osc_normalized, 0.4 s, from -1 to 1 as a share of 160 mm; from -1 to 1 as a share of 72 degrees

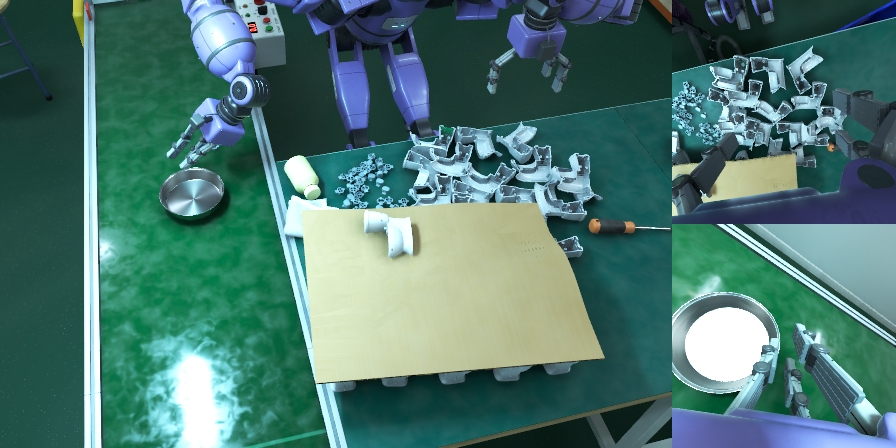R 434 -626 75, -6 -67 -74, -95 -18 25, 15. L 558 125 251, 0 0 -100, 0 100 0, 128. Camera 1582 -552 1185, -61 16 -78, 23 97 1

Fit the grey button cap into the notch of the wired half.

[-0.104, 0.069, 0.144, 0.123, -0.018, -0.011, 0.61, 0.000, 0.000, 0.000, 0.000, 0.000, 0.000, -1.00]
